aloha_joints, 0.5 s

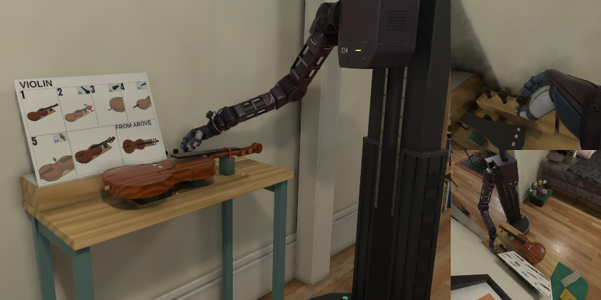R joints -1 40 -7 73 -10 -31 119, 484 -467 867, 66 14 -74, 25 -97 4, 27, tips 12 20 104, 20 59 105, 5 59 105, -9 34 55, -18 33 50. Torso joints 819. Base. Camera 948 1014 1248, -37 -89 -24, -92 39 -1
[-0.010, 0.690, -0.123, 1.279, -0.174, -0.541, 2.081, 0.33, 0.012, 0.020, 0.104, 0.020, 0.059, 0.105, 0.005, 0.059, 0.105, -0.009, 0.034, 0.055, -0.018, 0.033, 0.050, 0.819, 0.000, 0.000, 0.000]

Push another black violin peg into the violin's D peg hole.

[0.000, 0.682, -0.125, 1.263, -0.181, -0.534, 2.079, 0.22, 0.012, 0.024, 0.105, 0.020, 0.054, 0.105, 0.005, 0.054, 0.105, -0.009, 0.034, 0.055, -0.018, 0.033, 0.049, 0.819, 0.000, 0.000, 0.000]
